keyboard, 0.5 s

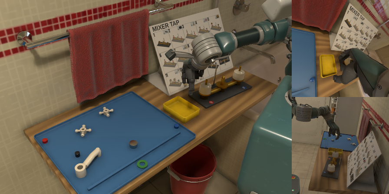R 157 552 861, 1 100 0, -7 0 100, 60, tips 15 9 124, 24 84 125, 6 84 126, -10 40 66, -21 39 59. Base. Camera 698, 0 57 82, 100 -1 0

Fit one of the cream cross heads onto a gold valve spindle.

> a81 f6 s35 q10
